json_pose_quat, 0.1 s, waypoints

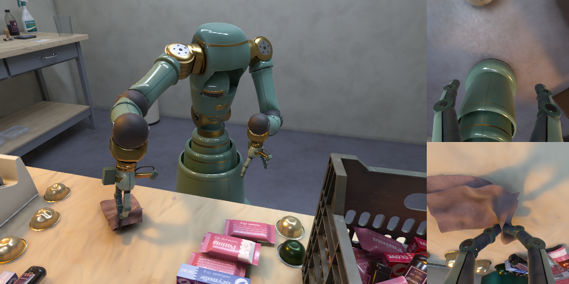R 482 -493 775, 9 -28 -96, 99 8 7, 0, tips 0 -1 96, 0 10 95. L 355 -39 643, 0 0 -100, 0 -100 0, 83, tips 0 50 96, 0 -49 97. Camera 932 -548 1165, -75 45 -48, 51 86 1
{"right": {"position": [0.482, -0.493, 0.775], "rotation": [0.127, 0.674, 0.724, -0.072], "gripper": 0.000, "thumb": [0.000, -0.001, 0.096], "index": [0.000, 0.010, 0.095]}, "left": {"position": [0.355, -0.039, 0.643], "rotation": [0.001, -1.000, 0.000, 0.001], "gripper": 0.083, "thumb": [0.000, 0.050, 0.096], "index": [0.000, -0.049, 0.097]}}

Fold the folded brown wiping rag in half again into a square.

{"right": {"position": [0.462, -0.492, 0.785], "rotation": [0.155, 0.677, 0.719, -0.037], "thumb": [0.000, 0.017, 0.083], "index": [0.000, -0.017, 0.079]}, "left": {"position": [0.355, -0.039, 0.644], "rotation": [0.000, -1.000, 0.000, 0.001]}}
